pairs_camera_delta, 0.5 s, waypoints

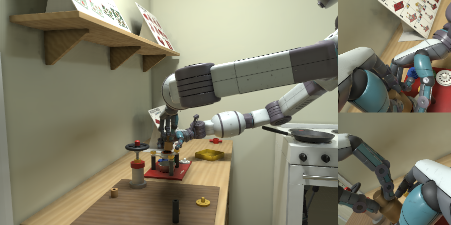R -4 166 1360, -22 42 -88, -97 -2 24, 44, tips 21 14 153, 21 102 155, 9 54 93. L 0 119 1351, 1 99 12, 52 10 -85, 12, tips 22 -41 153, 30 -74 155, 6 -72 154. Base. Camera 457, -1 -99 -12

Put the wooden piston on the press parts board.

R: position x=+9 y=-17 z=+35 grip=-2 thumb thumb_x=+0 thumb_y=+1 thumb_z=+0 index index_x=+0 index_y=+0 index_z=-1 middle middle_x=+0 middle_y=+0 middle_z=+0 | L: position x=+0 y=-12 z=-2 grip=-12 thumb thumb_x=+1 thumb_y=-10 thumb_z=-3 index index_x=-1 index_y=+7 index_z=-2 middle middle_x=+0 middle_y=+3 middle_z=-1 | base forward=+0 left=+0 turn_left=+0.0
